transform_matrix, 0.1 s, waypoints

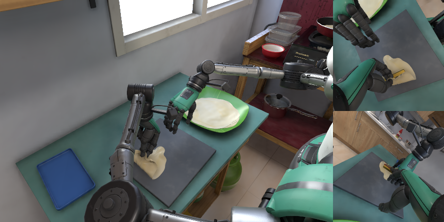R 489 -42 68, 0 20 -98, 0 98 20, 72, tips 15 3 124, 21 91 126, 4 90 126, -12 91 122, -27 90 109. L 506 128 50, -11 58 -81, -15 79 59, 0, tips 15 -41 123, 23 -56 125, 6 -56 124, -10 -42 57, -21 -41 52. Base. Camera 150 411 611, 51 -57 -65, -74 -67 0
right matrix: -1.000 0.001 0.003 0.489 0.001 0.979 0.203 -0.042 -0.003 0.203 -0.979 0.068; gripper: 0.072; thumb: 0.015 0.003 0.124; index: 0.021 0.091 0.126; middle: 0.004 0.090 0.126; ring: -0.012 0.091 0.122; little: -0.027 0.090 0.109
left matrix: -0.983 -0.148 -0.112 0.506 -0.186 0.791 0.582 0.128 0.003 0.593 -0.805 0.050; gripper: 0.000; thumb: 0.015 -0.041 0.123; index: 0.023 -0.056 0.125; middle: 0.006 -0.056 0.124; ring: -0.010 -0.042 0.057; little: -0.021 -0.041 0.052
base: 0.000 0.000 0.000

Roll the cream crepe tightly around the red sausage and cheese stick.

right matrix: -1.000 0.001 0.003 0.488 0.001 0.979 0.203 -0.042 -0.003 0.203 -0.979 0.068; gripper: 0.071; thumb: 0.015 0.004 0.124; index: 0.021 0.090 0.126; little: -0.028 0.092 0.108
left matrix: -0.984 -0.141 -0.107 0.508 -0.177 0.777 0.604 0.125 -0.002 0.614 -0.789 0.049; thumb: 0.015 -0.044 0.122; index: 0.023 -0.055 0.124; middle: 0.006 -0.055 0.123; ring: -0.011 -0.041 0.058; little: -0.021 -0.041 0.053
base: 0.001 0.000 0.000
